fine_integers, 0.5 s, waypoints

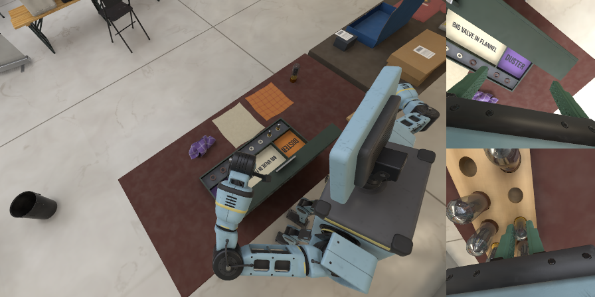R 22 -779 851, 0 0 -100, 94 -34 0, 20. L 397 170 1201, 0 0 -100, 0 100 0, 110. Base. Camera 265 395 2036, 31 -34 -89, -84 -54 -9
2232,-77938,85069,25714,18045,-22,1995,39735,17023,120130,-30,31406,-18,11000,0,0,0

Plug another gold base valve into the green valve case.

2184,-77889,87588,25718,18047,-25,1495,39734,17022,120127,-29,31407,-16,11000,-12,0,-2
